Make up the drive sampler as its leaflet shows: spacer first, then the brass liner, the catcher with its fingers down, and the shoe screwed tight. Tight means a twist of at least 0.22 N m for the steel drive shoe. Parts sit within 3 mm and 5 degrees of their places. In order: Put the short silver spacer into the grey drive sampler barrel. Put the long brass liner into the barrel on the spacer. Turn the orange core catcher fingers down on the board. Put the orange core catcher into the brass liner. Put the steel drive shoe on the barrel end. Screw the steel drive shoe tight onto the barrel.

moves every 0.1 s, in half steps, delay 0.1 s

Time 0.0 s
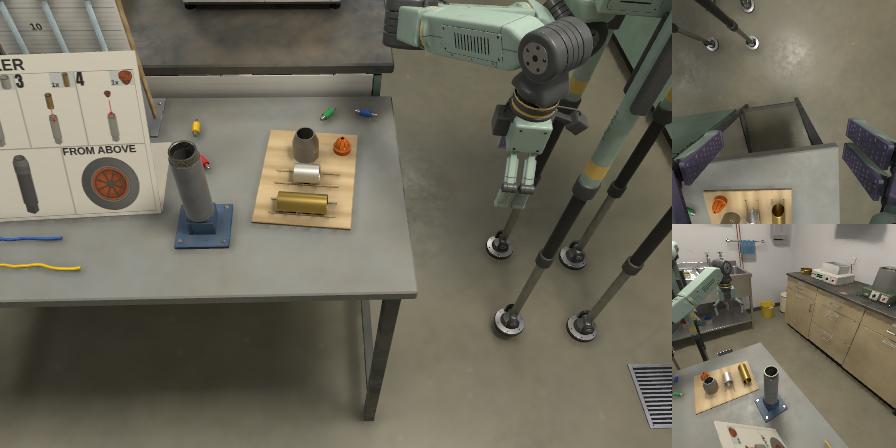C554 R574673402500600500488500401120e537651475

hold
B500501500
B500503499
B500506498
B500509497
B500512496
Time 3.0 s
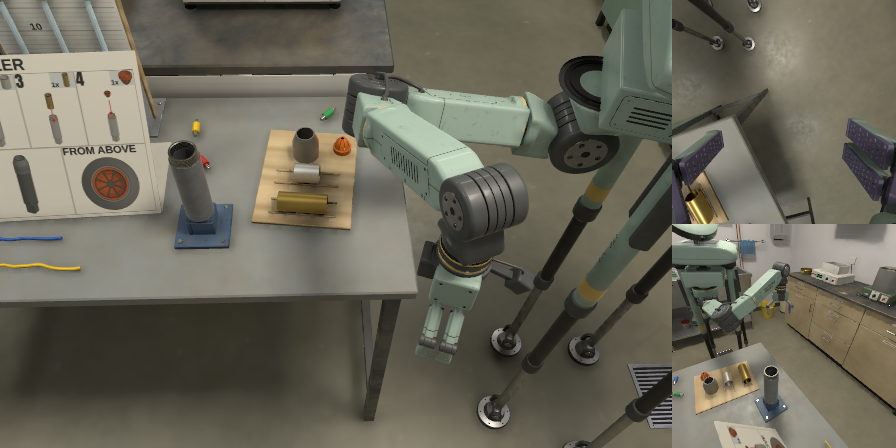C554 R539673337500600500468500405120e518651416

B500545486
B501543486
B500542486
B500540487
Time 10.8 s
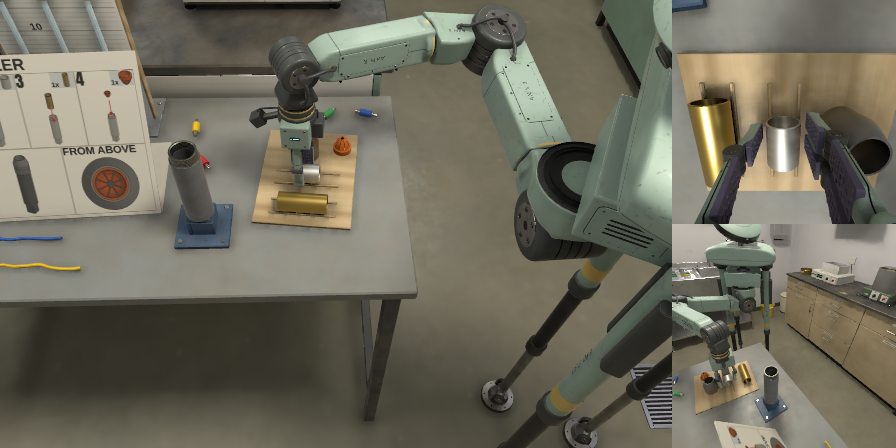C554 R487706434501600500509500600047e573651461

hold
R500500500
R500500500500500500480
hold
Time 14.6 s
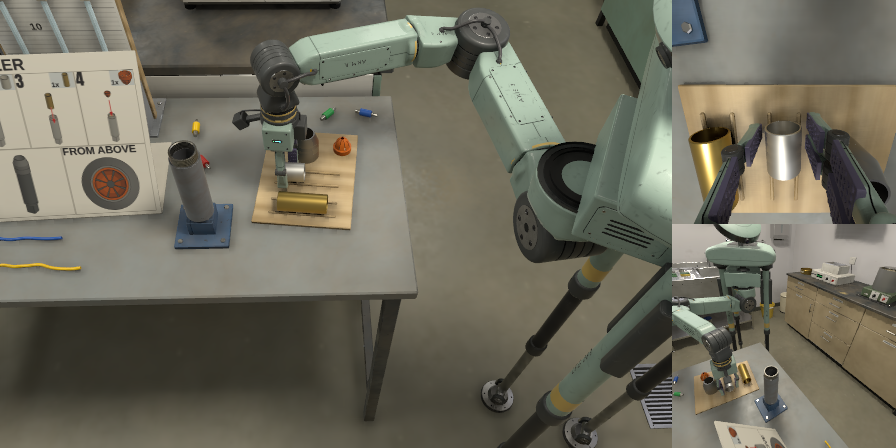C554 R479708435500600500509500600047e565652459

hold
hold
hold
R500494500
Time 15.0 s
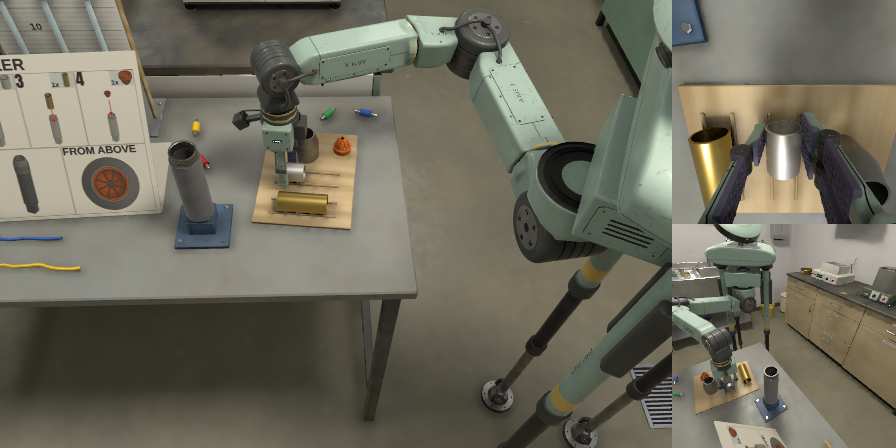C554 R479708435500600500509500600037e565652459

R499470498
R499444498
R500440497
R502450499
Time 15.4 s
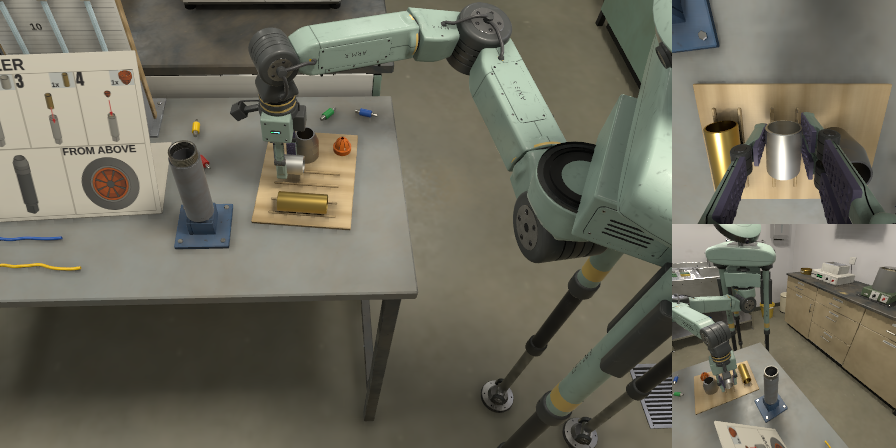C554 R479700435500600500509500600036e565649459

R500472500
hold
hold
hold
hold
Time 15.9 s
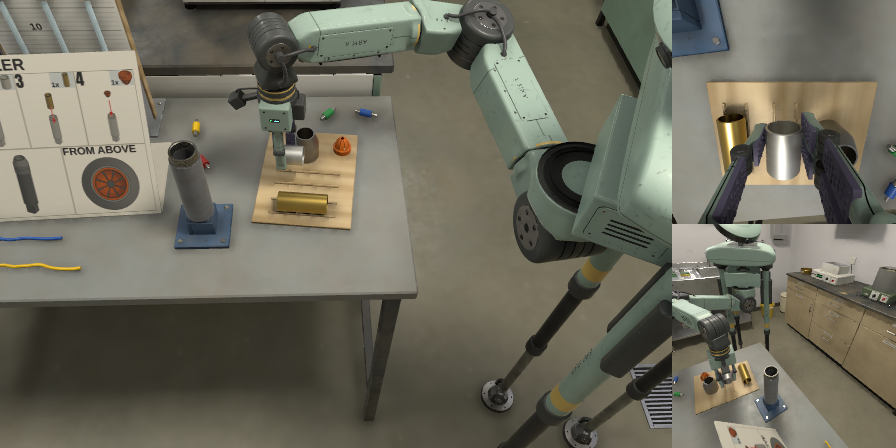C554 R479695435500600500509500600036e565645458

R496488495501498510500e512506505
R491474492501496520500
R486460486502496530500
R483456483501494533500
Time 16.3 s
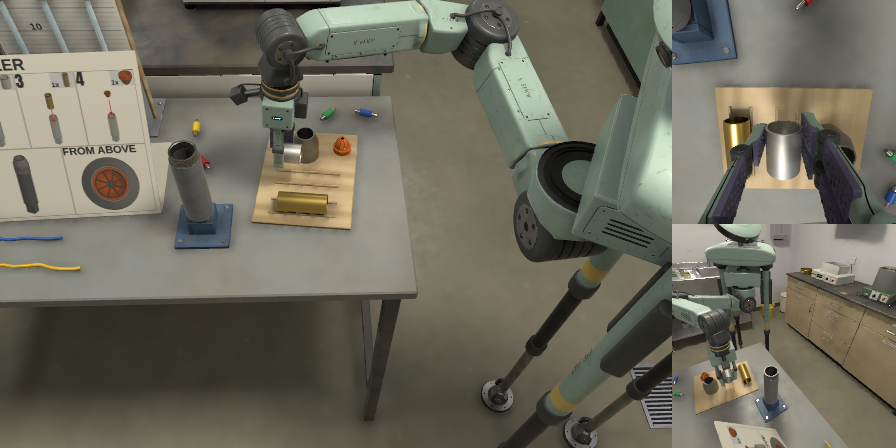C554 R477692434491600501507500600036e567646458

R482452481501494536500
R479450481501494538500
R479450481499494540500
R480450483498492538500
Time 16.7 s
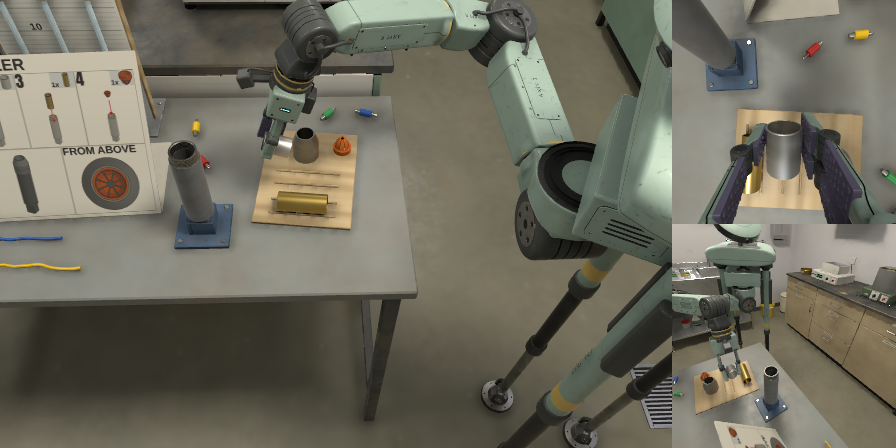C554 R473681430465594502503499600036e575646460

R481450484498494538500
R480450483498494538500
R479452481500494537500
R476452481498494538500
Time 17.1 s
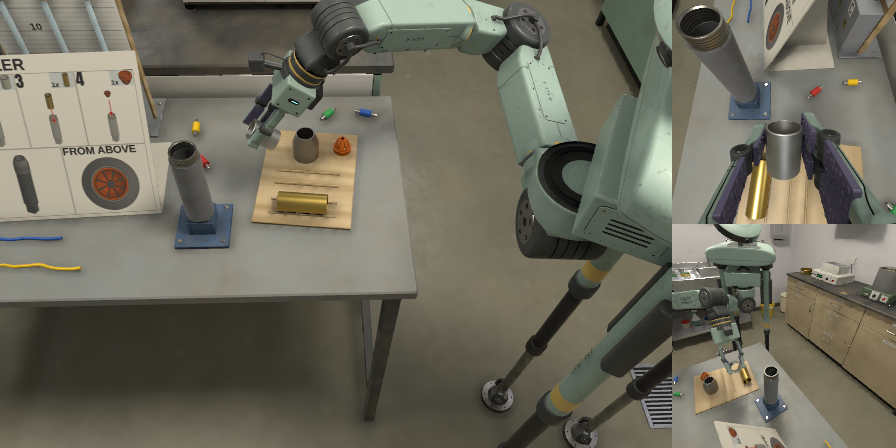C554 R469671426441581499498500600036e583650462

R475450479498494538500
R476452481498492538500
R473452481497492539500
R472456479497494539500
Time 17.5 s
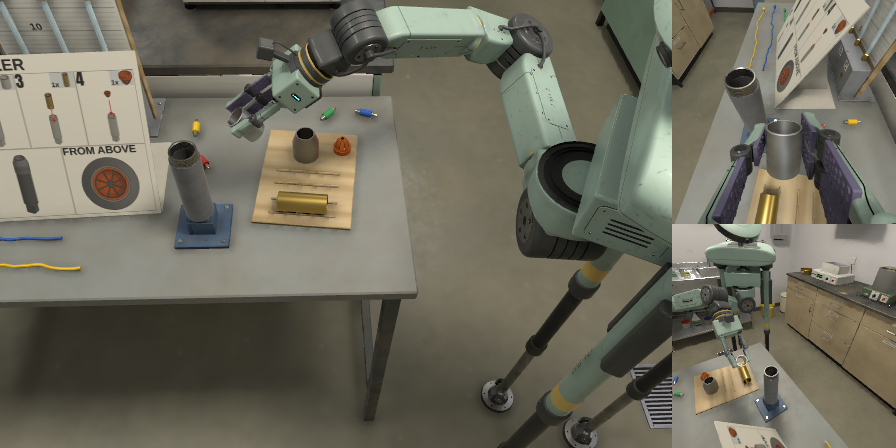C554 R464661422422562495493500600036e586656463

R472456476497494539500
R472458473495494538500
R471462472495494538500
R467466470495494538500
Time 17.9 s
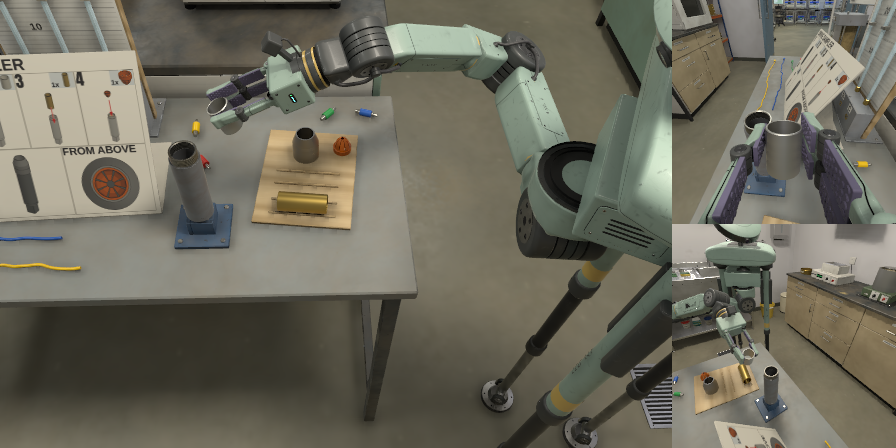C554 R458652417408538490489500599036e586666463

R463476468495494538500
R460482468494494536500
R460492465494494534500
R462502467495496528500
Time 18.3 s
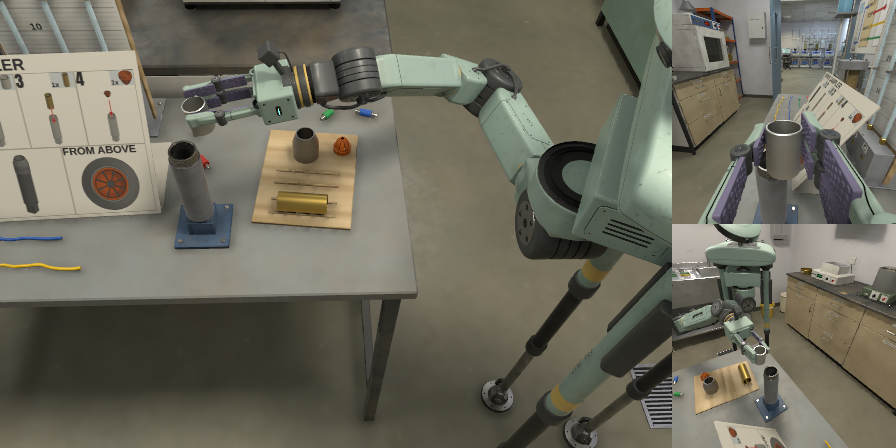C554 R450647410402512485485500599036e579680462

R470506473497496521500
R479508481497498513500
hold
R497502497
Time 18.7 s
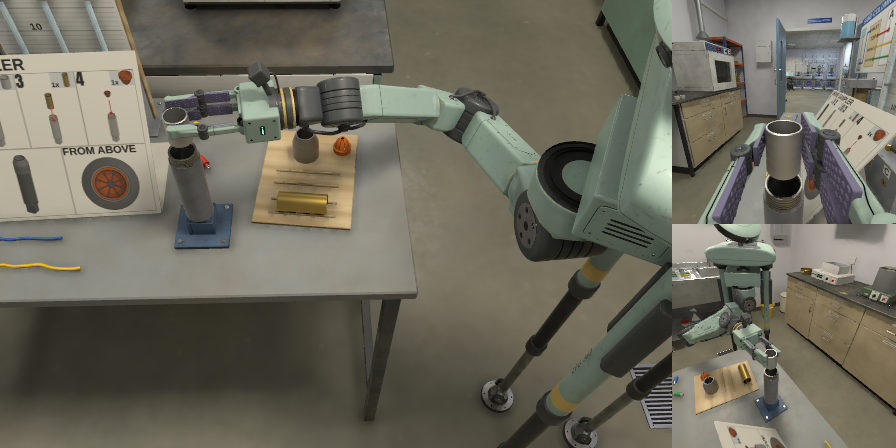C554 R444648405402499482482500598036e571694458

hold
hold
R498514501
R497526503
R497530503501500502500
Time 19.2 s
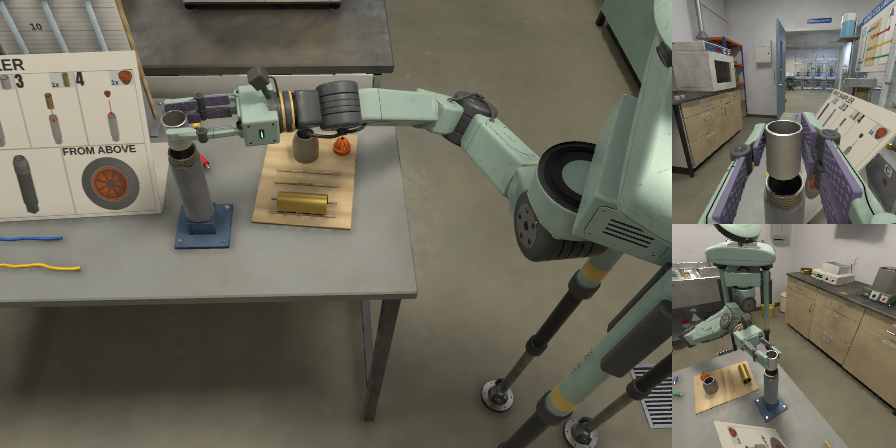C554 R444650405402499483483500598036e570695457

R497526500e507516496
R499524498
R500522500
R500520500
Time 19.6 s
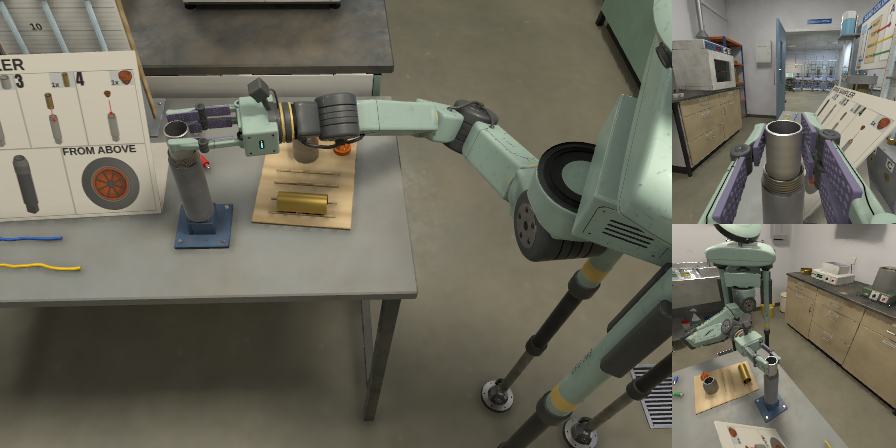C554 R443655405402498483483499598036e572700456

R498512501
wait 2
R499500498
hold
R499500498500500500520
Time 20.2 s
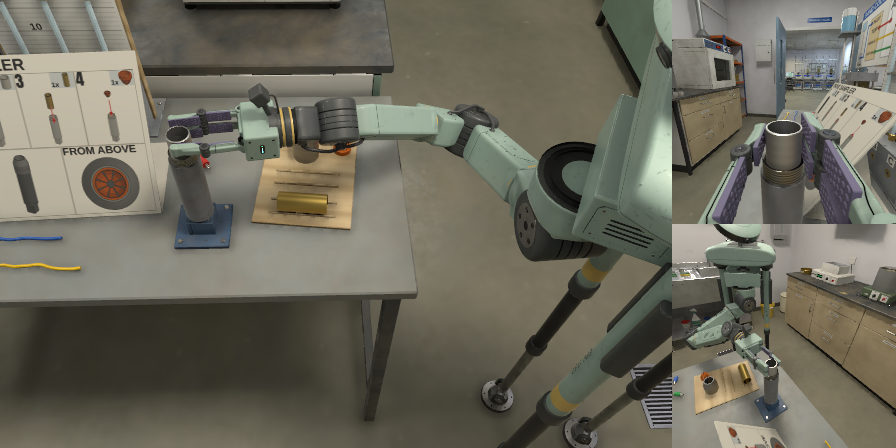C554 R443657406402498483483499598036e572702456

R500500500
hold
hold
hold
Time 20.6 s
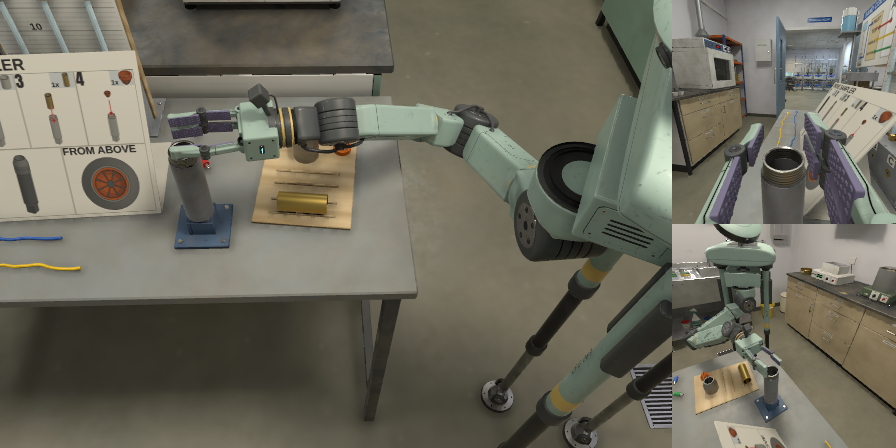C554 R443657405402499483483499598049e572702456

hold
R503500500
R518496506501502492500
R534494513503502482500
